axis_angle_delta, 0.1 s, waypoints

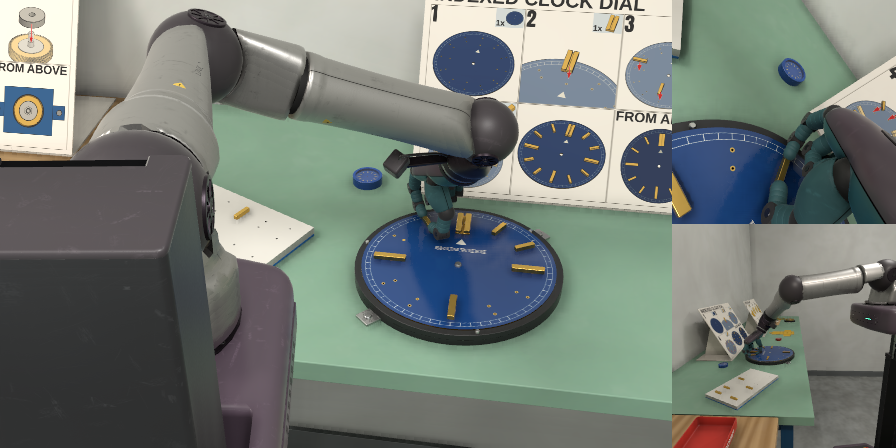R 578 -257 15, 0 0 -100, 94 34 0, 13, tips 19 27 106, 19 66 108, 7 45 62, -11 43 56, -22 42 51. Base. Camera -539 -171 812, 82 3 -58, 2 -100 -2

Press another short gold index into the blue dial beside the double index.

position: 0.1 0.2 0.7; rotation: -0.11 -0.01 0.99 0.2; gripper: 1.8; thumb: 0.0 -0.4 0.0; index: 0.0 0.4 0.0; middle: 0.0 -0.1 0.1; ring: 0.0 0.0 0.0; little: 0.0 0.0 0.0
base: 0.0 0.0 0.0
